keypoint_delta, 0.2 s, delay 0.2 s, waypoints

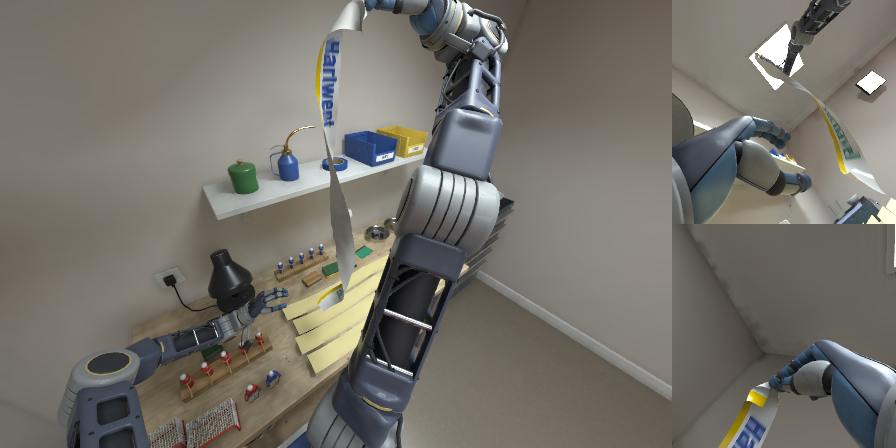R 45 -76 427, -93 26 -25, -25 -97 -7, 0, tips 6 40 104, 16 33 102, 5 39 53, -8 36 47. L -176 649 475, 91 18 36, -17 98 -6, 48, tips 12 -9 105, 20 -70 105, 5 -70 105, -8 -34 55. Head -35 35. Camera 1775, 0 57 82, 100 0 0

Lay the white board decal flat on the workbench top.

R500500500t507509497i500497498m500499501r500500500 L489505456475539501496537514t500500500i500500500m500500500r500500501 E499501
